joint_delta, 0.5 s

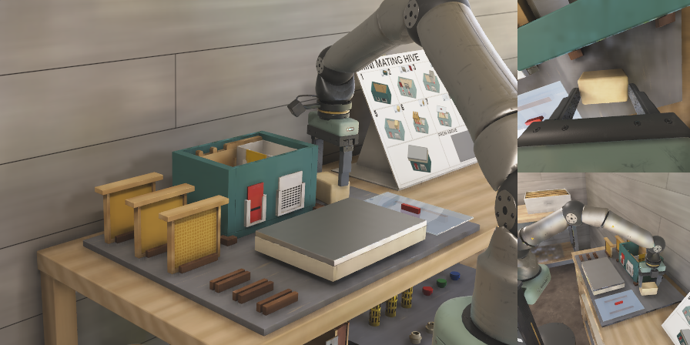R joints 93 54 8 63 -7 63 -100, 54 -667 67, 0 0 -100, 27 -96 0, 79. Torso joints 530. Base. Camera 638 780 554, -27 -91 -30, -96 28 3

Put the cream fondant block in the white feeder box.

R496465508475500561480487 B500500500
